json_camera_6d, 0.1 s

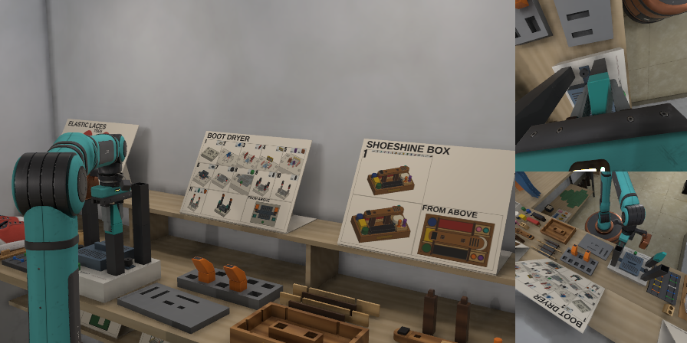R -419 155 1654, 0 98 20, -57 16 -81, 33. Camera 1461, 0 -98 -19
{"arm": {"position": [-0.419, 0.155, 1.654], "rotation": [0.825, 0.112, -0.554, -0.565, 0.161, -0.809], "gripper": 0.033}}

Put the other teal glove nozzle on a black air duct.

{"arm": {"position": [-0.418, 0.158, 1.654], "rotation": [0.825, 0.112, -0.554, -0.566, 0.161, -0.809], "gripper": 0.023}}
